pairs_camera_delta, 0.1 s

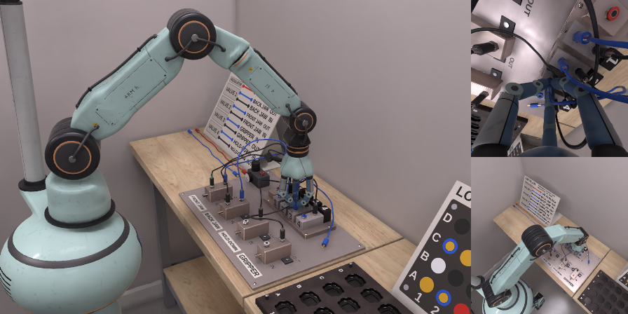R 168 124 1296, 2 90 44, 90 -21 38, 6, tips 0 -10 145, 9 6 146, -10 6 146. Camera 755, -2 -90 -44

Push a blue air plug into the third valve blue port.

position x=-1 y=+1 z=+1 rotation rx=-0.1 ry=-0.2 rz=+0.4 grip=+19 thumb thumb_x=+0 thumb_y=+22 thumb_z=-14 index index_x=-30 index_y=-18 index_z=-25 middle middle_x=+32 middle_y=-18 middle_z=-26
